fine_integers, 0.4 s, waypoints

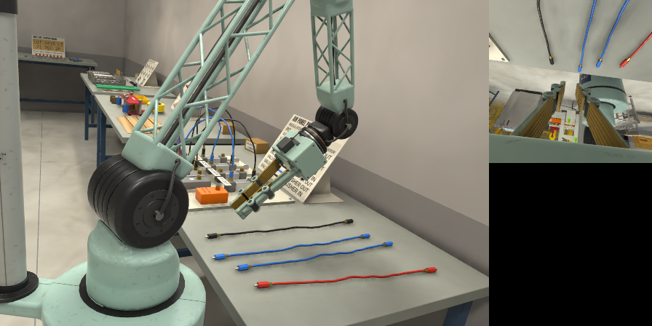R 317 -196 138, -27 65 -71, -91 -41 -3, 30. Base. Camera -617 -176 534, 96 -1 -29, 3 -99 13
31657,-19590,13800,-21608,13777,8564,2976,0,0,0

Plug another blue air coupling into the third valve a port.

28365,-17271,7604,-22111,13390,9095,2975,3,6,2
